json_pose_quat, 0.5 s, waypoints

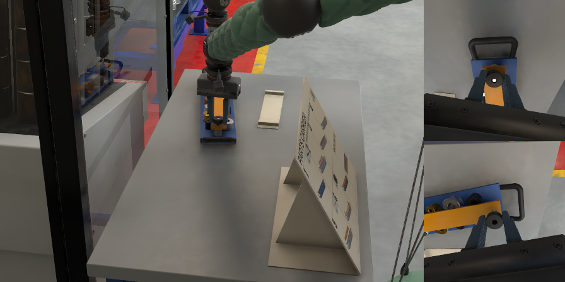R 801 -313 94, 0 0 -100, 17 -99 0, 29. L 750 64 74, 0 0 -100, 99 -14 0, 29. Base. Camera 564 1797 939, 10 -87 -47, -99 -12 1
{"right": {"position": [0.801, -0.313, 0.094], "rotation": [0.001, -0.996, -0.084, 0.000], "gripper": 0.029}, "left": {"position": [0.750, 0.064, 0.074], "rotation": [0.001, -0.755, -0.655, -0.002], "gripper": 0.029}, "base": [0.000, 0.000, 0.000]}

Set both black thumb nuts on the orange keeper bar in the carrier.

{"right": {"position": [0.801, -0.313, 0.073], "gripper": 0.017}, "left": {"position": [0.750, 0.063, 0.073], "rotation": [0.000, -0.755, -0.655, -0.002], "gripper": 0.017}}
